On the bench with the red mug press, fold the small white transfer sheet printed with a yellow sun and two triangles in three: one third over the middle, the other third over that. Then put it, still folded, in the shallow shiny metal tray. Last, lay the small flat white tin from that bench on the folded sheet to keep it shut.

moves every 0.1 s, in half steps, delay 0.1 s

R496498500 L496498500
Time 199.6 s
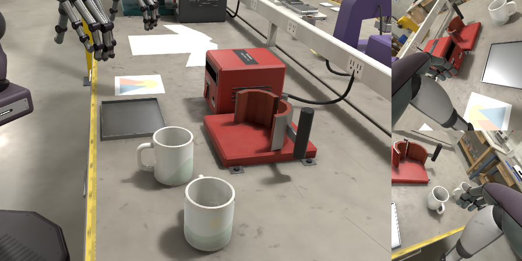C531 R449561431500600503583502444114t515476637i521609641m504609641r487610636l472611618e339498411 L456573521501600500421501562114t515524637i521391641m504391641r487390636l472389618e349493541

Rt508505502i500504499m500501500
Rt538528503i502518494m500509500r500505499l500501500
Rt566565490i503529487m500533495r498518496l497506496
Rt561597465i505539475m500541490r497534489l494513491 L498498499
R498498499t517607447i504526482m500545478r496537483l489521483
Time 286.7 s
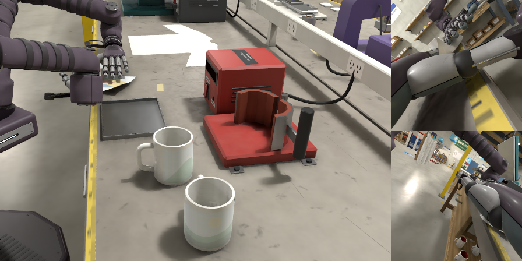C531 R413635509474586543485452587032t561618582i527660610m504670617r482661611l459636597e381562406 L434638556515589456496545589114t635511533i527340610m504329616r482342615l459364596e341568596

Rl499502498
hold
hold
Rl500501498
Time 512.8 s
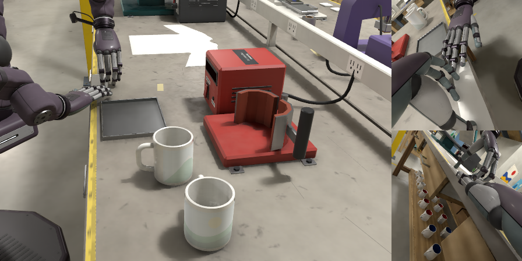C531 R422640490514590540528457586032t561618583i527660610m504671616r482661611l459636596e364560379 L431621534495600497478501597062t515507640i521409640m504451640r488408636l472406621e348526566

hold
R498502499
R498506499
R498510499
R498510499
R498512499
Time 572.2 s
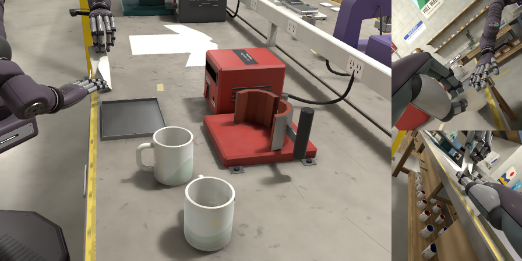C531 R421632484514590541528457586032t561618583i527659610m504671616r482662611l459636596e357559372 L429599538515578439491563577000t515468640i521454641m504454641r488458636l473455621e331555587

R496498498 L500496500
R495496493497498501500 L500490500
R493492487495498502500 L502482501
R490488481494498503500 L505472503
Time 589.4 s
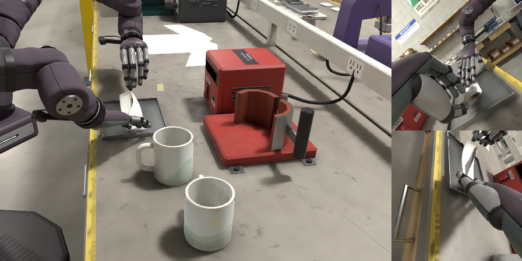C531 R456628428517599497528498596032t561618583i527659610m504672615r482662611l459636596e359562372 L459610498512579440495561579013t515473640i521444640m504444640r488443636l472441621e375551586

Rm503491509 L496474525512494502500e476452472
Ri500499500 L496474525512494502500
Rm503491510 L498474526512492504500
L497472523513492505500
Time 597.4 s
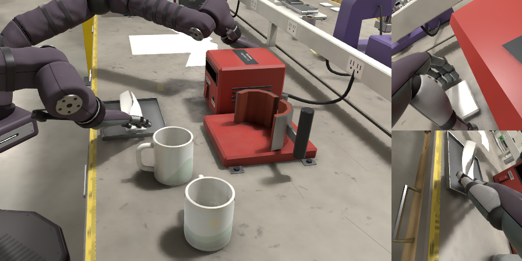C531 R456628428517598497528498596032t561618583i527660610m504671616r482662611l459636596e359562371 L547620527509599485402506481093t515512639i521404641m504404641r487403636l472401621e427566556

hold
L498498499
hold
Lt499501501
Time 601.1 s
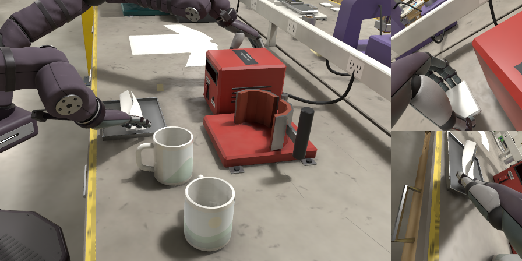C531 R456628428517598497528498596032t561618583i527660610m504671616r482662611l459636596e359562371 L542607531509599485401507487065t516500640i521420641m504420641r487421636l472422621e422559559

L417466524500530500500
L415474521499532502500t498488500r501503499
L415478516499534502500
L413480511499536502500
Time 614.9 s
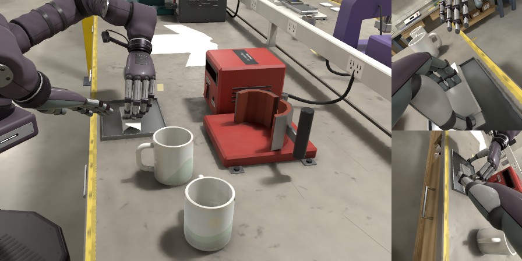C531 R439608407516599494528501596032t561618583i527660610m504671616r482662611l459636596e338551363 L461618474487598483489516598065t517499640i521420641m504420641r488421636l473425621e409574581

R517508516 L497498505503500499500
R521508520 L497498505503500499500
R523510525 L496498507504498500500
R523512525 L498498508
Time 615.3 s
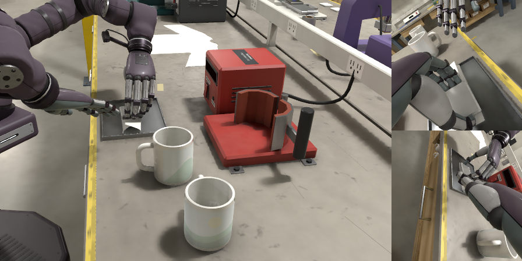C531 R442610409516599494528501596032t561618583i527660610m504671616r482662611l459636596e342552365 L461618475487598484489514598065t517499640i521420641m504420641r488421636l473425621e408574581

R524512528 L498498508504498500500
R524510528 L498498508
R522510527 L496498507504498500500
R521510525 L496500507
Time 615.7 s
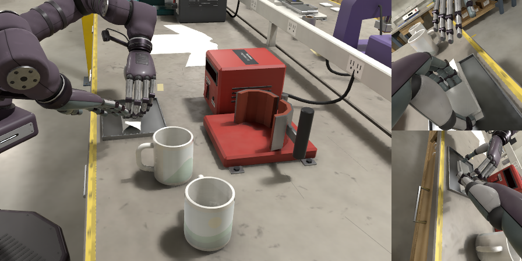C531 R446611413516599494528501596032t561618583i527660610m504671616r482662611l459636596e345553366 L461618476487598486488513598065t517499640i521420641m504420641r488421636l473425621e408573581

R519514524 L497500505504498502500
R521516525 L497500505
R521516525 L497498505504498502500
R521516525 L499498506
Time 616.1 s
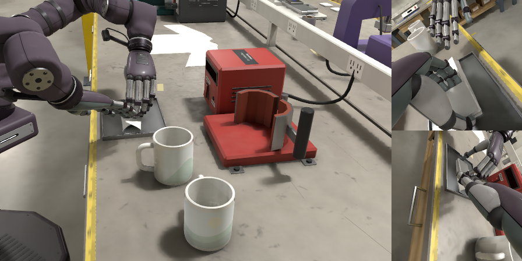C531 R449614417516599494528501596032t561618583i527660610m504671616r482662611l459636596e349554368 L461619477486598487487511599065t517499640i521420641m504420641r488421636l473425621e407572581

R519516524 L498498508504498500500
R518516525
R518516525 L496500507504498500500
R517516527 L496500507
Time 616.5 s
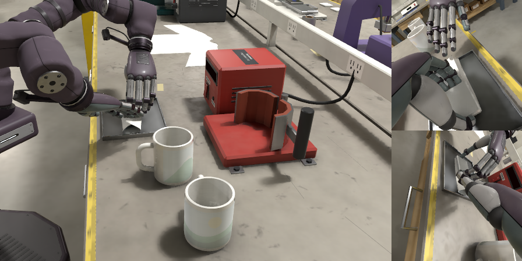C531 R453616421516599494528501596032t561618583i527660610m504671616r482662611l459636596e353556371 L461619478486598489486509599065t517499640i521420641m504420641r488421636l473425621e407571581

R517514524
R514512521 L497500505502498501500
R511508517
R507506513 L496498503
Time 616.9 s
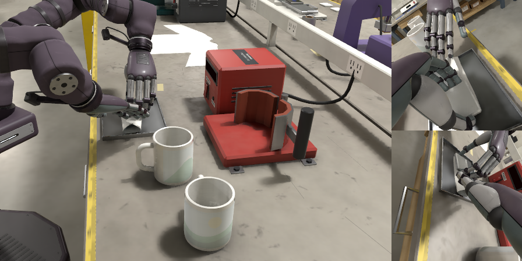C531 R456619425516599494528501596032t561618583i527660610m504671616r482662611l459636596e358557373 L461619479486599490485508599065t517499640i521420641m504420641r488421636l473425621e406570581

L496498503502500501500
hold
hold
hold
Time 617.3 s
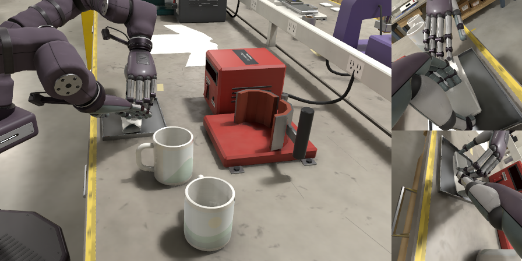C531 R457620426516599494528501596032t561618583i527660610m504671616r482662611l459636596e358558374 L461619480485598491485507599065t517499640i521420641m504420641r488421636l473425621e406570581

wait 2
R498496499500498500500
R496492498
R496490498
R497486496
R499486493
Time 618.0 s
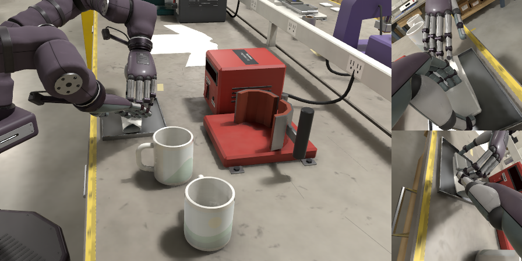C531 R457619426516599494527501596032t561618583i527660610m504671616r482662611l459636596e358558374 L461619480485598491485507599065t517499640i521420641m504420641r488421636l473425621e406570581

R500490491
R499494488
R500498487
R498500486
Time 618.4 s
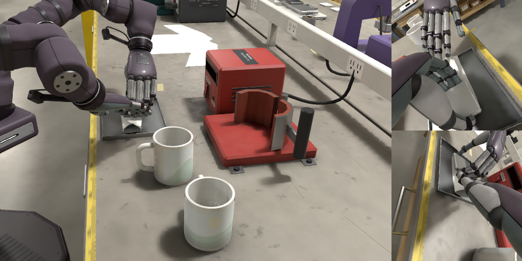C531 R457618424516599494527501596032t561618583i527660610m504671616r482662611l459636596e358558374 L461619480485598491485507599065t517499640i521420641m504420641r488421636l473425621e406570581

R500504487
R498508490
R499512493
R497514496
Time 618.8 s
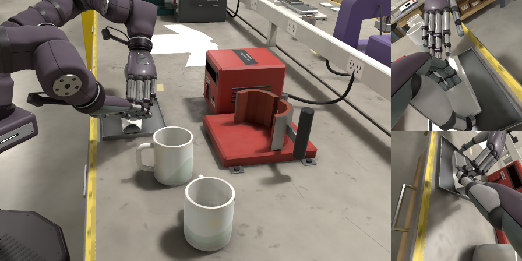C531 R457618423516599494527501596032t561618583i527660610m504671616r482662611l459636596e358558373 L461619480485598491485507599065t517499640i521420641m504420641r488421636l473425621e406570581

R498514499
R498514499
R497514501
R497514501
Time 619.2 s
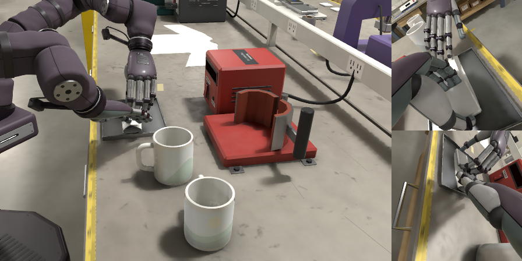C531 R457621422516599494527501596032t561618583i527660610m504671616r482662611l459636596e359559373 L461619480485598491485507599065t517499640i521420641m504420641r488421636l473425621e406570581

R496512503
R496512503e501512494
R496512503
R496512503
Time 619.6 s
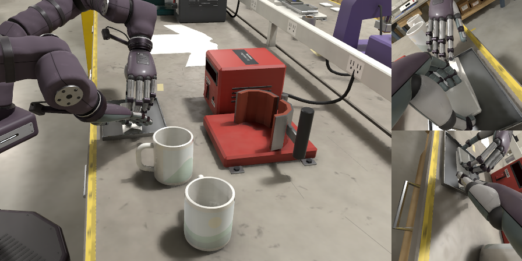C531 R457623423516599494527501596032t561618583i527660610m504671616r482662611l459636596e359560373 L461619480485598491485507599065t517499640i521420641m504420641r488421636l473425621e406570581

R496512503
R495512504
R495512504
R497512505
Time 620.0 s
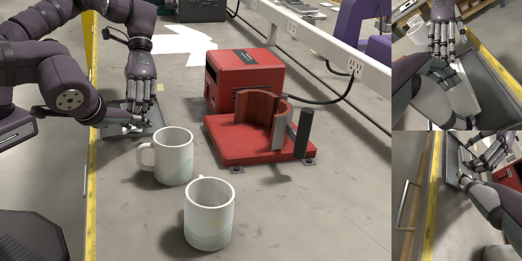C531 R457625423516599494527501596032t561618583i527660610m504671616r482662611l459636596e359561372 L461619480485598491485507599065t517499640i521420641m504420641r488421636l473425621e406569581

R497512505
R497510505
hold
R496504503
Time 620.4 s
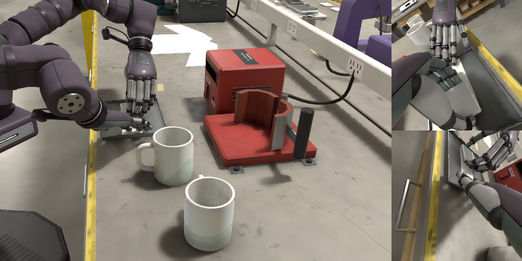C531 R457627424516599494527501596032t561618583i527660610m504671616r482662611l459636596e359562372 L461619480485598491485507599065t517499640i521420641m504420641r488421636l473425621e406569581

hold
hold
hold
Rm501499502
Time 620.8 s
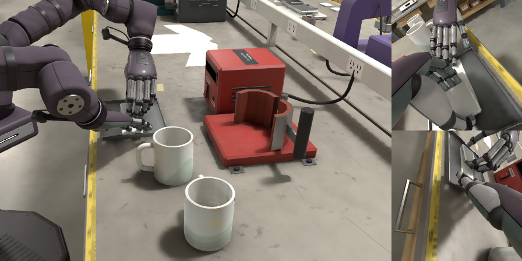C531 R457628424516599495527501596033t561618583i527660610m504672615r482662611l459636596e359562372 L461619480485598491485507599065t517499640i521420641m504420641r488421636l473425621e406569581

Ri500499500
Rm501498502
hold
Rm501497502
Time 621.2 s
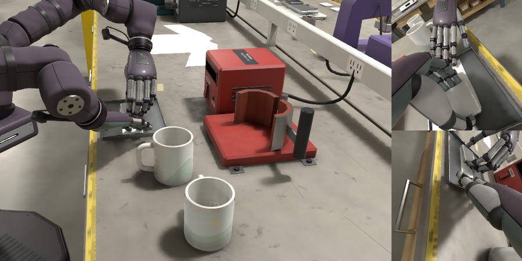C531 R457628424516599495527500596032t561618583i527659610m504672615r482662611l459636596e359562372 L461619480485598491485507599065t517499640i521420641m504420641r488421636l473425621e406569581

R498500499m501497503
L498494499
Ri500501500m502498503 L498490499
R496500498m502497504 L496484498
R496502498 L497478496503500499500
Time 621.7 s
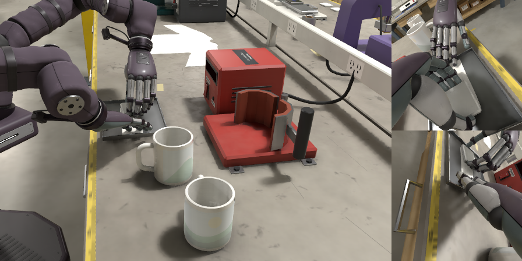C531 R457628424516599495527500596033t561618583i527660609m504672615r482662611l459636596e359562372 L461618480485598491485507599065t517499640i521420641m504420641r488421636l473425621e406569581

L496472498
Ri500499500 L496468498
L498466499e505496496
Rm501496505 L498464499
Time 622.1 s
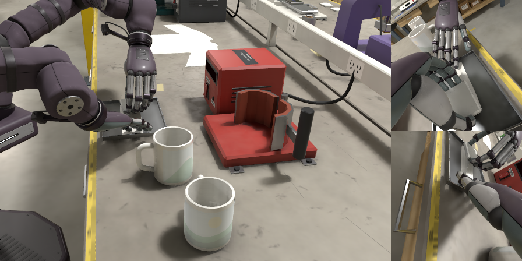C531 R457628424516599495527500596033t561618583i527660610m504672615r482662611l459636596e359562371 L461615479486599492485506599065t517499640i521420641m504420641r488421636l473425621e406567580

R496500503 L499464497500502500500
R497500505 L500464496498504499500
R497500510m501495505 L502466492496506498500
R496500512 L504468488496508500500
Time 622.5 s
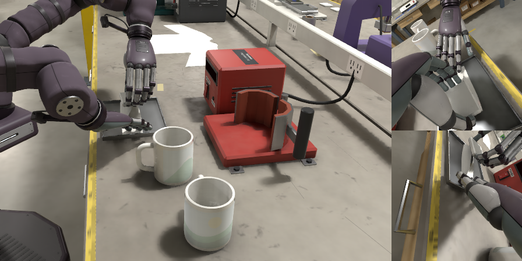C531 R457628425516599496527500596032t561618583i527659610m504671616r482662611l459636596e359562372 L461610479486599492486506599065t517499640i521420641m504420641r488421636l473425621e407567579

R496502512 L507472483496508500500
R496502512 L508478480496510500500
R496502512 L508484477496510498500
R495502513 L508490477496508498500
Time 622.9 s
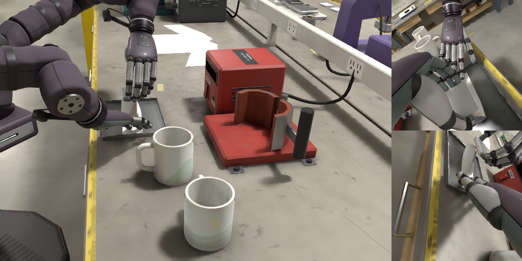C531 R457628426516599496527500596032t561618583i527659610m504670617r482662611l459636596e359562372 L462606477485598490490508599065t517499640i521420641m504420641r488421636l473425621e409567578

R494502511m501497504 L503494481496506498500
R495502509 L503496486
R495502504 L500498491498504499500
Rm502497504
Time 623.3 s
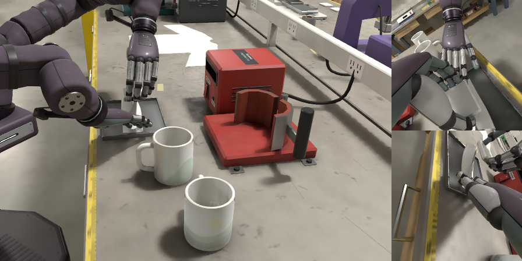C531 R457628428516599496527500596032t561618583i527659610m504671617r482662611l459636596e360561373 L464605474486598489494510599065t517499640i521420641m504420641r488421636l473425621e412568575

Rm502497503
hold
hold
hold
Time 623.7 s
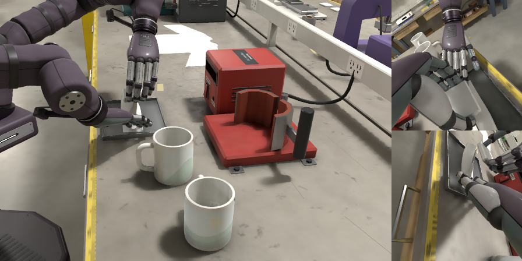C531 R457628429516599496527500596032t561618583i527659609m504671616r482662611l459636596e360561373 L464605473486598489495510599065t517499640i521420641m504420641r488421636l473425621e413569575

hold
Rm502496504
L498500499
L498502499497498501500
L498504499
L498508499496498500500
L498510499
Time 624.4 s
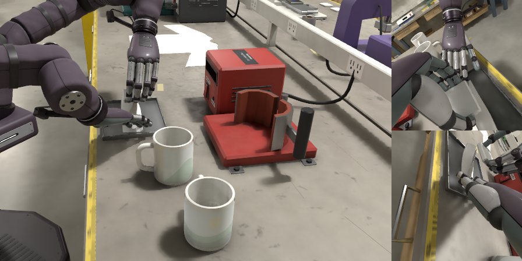C531 R457628429516599495527500596032t561618583i527659609m504671616r482662611l459636596e360561373 L464606473485598488494511599065t517499640i521420641m504420641r488421636l473425621e413569576

L498510499494498499500
L496510500
L496512500494500499500
L494512499495500497500
